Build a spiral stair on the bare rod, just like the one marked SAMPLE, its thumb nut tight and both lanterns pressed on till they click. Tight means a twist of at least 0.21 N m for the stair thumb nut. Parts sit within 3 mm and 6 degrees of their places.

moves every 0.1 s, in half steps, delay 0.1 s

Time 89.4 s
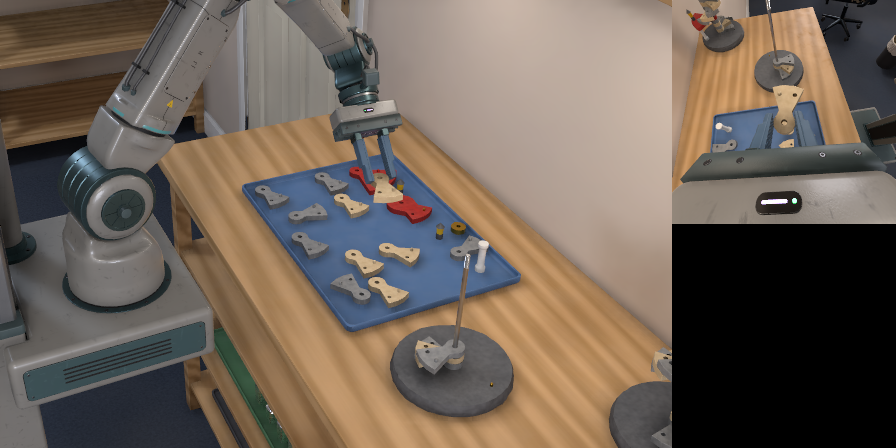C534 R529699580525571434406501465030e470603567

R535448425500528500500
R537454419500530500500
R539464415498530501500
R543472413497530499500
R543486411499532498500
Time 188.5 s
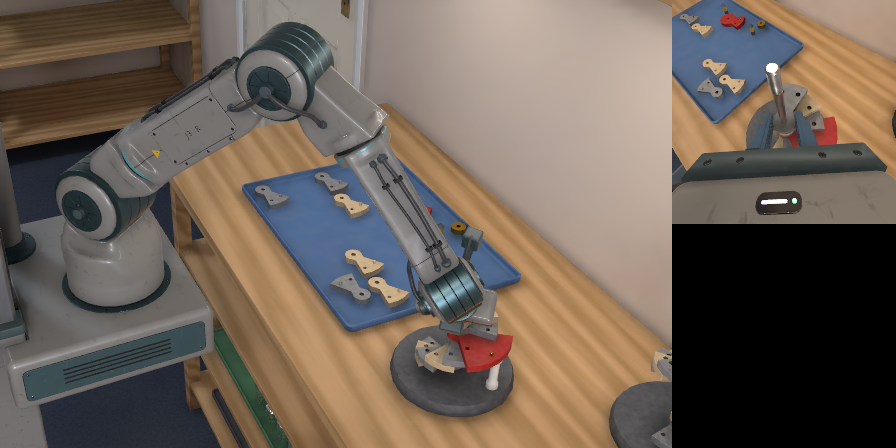C534 R556724526521571568596500470030e490617504

hold
R501508502498500501514
R501508502498500501512
hold
R501502502500500500500
hold
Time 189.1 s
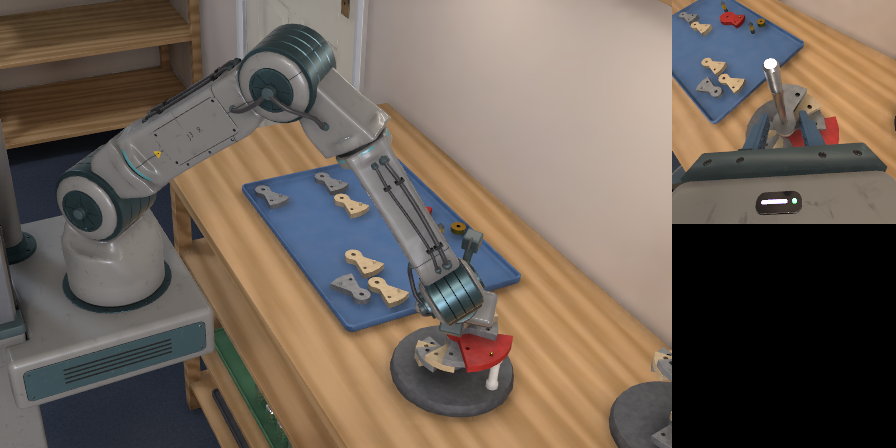C534 R557726526521571567596500471042e490617504

hold
R502498499
R499492498
R499486498
R497486499
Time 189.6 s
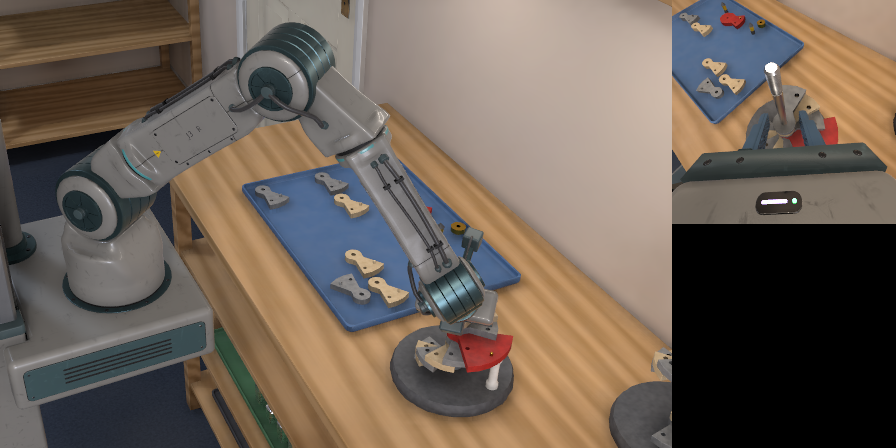C534 R556724526521571567596500471042e490617504

R500488500
R500492500
R500494500
R500496500
hold
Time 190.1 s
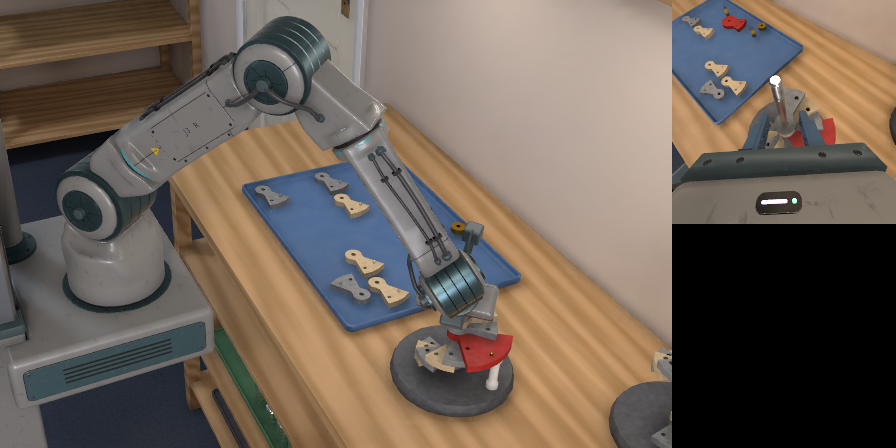C534 R556722526521571567596500470042e489615505

hold
hold
R500474496
R497444490
R494418485
R493404483
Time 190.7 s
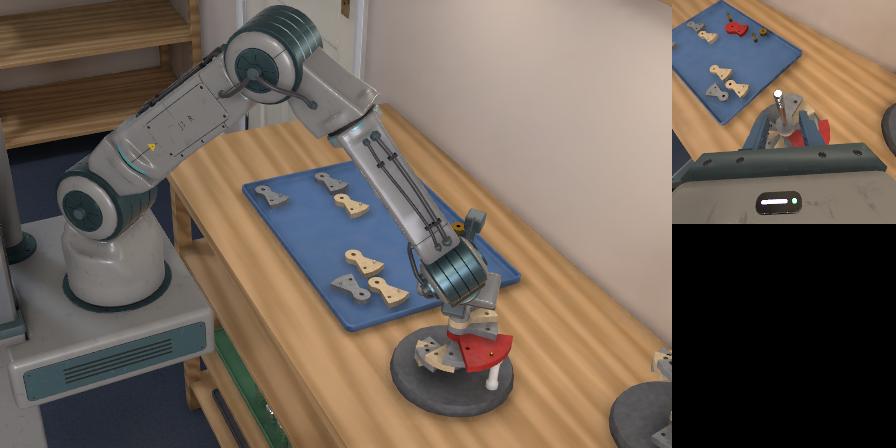C534 R556714524521571567596500471042e486612506

R494396485
R490402494498494501503
R475434533496482500500
R460472571491472501495e471474530
R452496594489468502500
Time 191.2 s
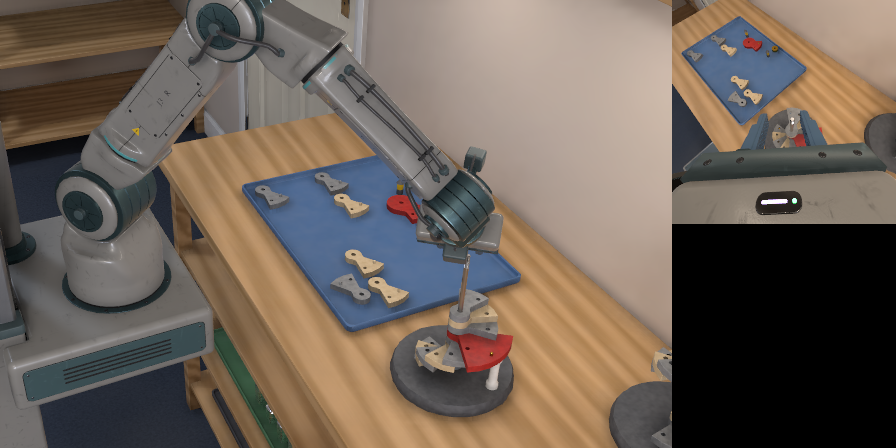C534 R551692527515573567598499479045e475602512

R453506596489466502500
R455514595489464502504
R457518594488464500500
R458526591490466499500
R458536588493468500500
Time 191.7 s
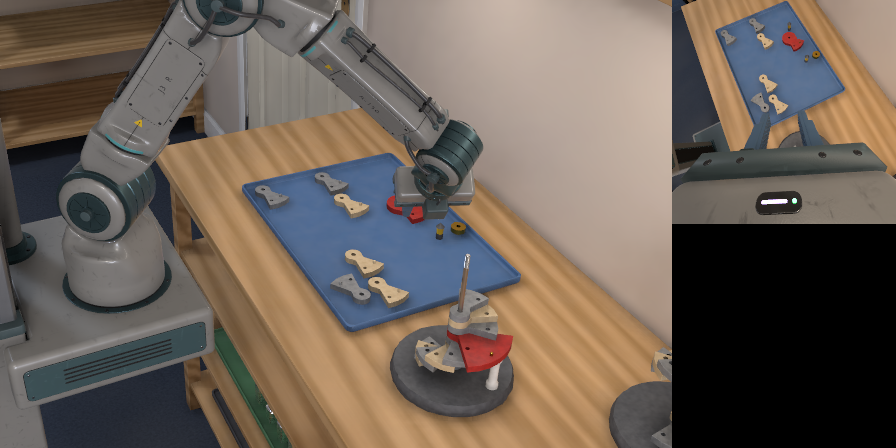C534 R539695552494579560599499511039e471598522

R459548586494470501500
R459556581496470500500
R460562578498472501500
R463566572498474501500
R465572568500474500500
